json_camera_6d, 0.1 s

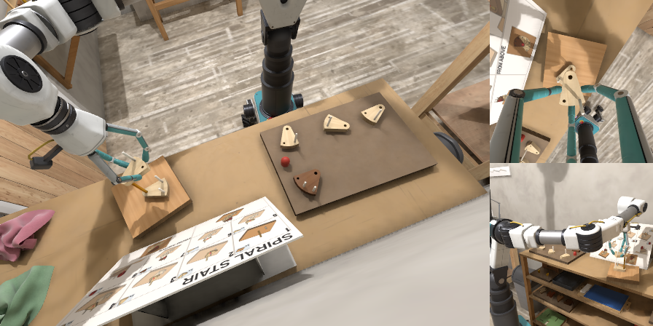R -269 9 550, 18 40 90, -30 -85 43, 40, tips 0 -28 198, 24 14 199, -21 13 198. Base. Camera 621, -10 -43 -90
{"arm": {"position": [-0.269, 0.009, 0.550], "rotation": [-0.937, 0.347, 0.033, -0.300, -0.850, 0.434], "gripper": 0.040, "thumb": [0.000, -0.028, 0.198], "index": [0.024, 0.014, 0.199], "middle": [-0.021, 0.013, 0.198]}, "base": [0.000, 0.000, 0.000]}

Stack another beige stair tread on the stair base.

{"arm": {"position": [-0.268, 0.012, 0.555], "rotation": [-0.940, 0.340, 0.038, -0.291, -0.853, 0.434], "gripper": 0.025, "thumb": [0.001, -0.009, 0.193], "index": [-0.005, -0.004, 0.187], "middle": [0.002, 0.000, 0.190]}, "base": [0.000, 0.000, 0.000]}
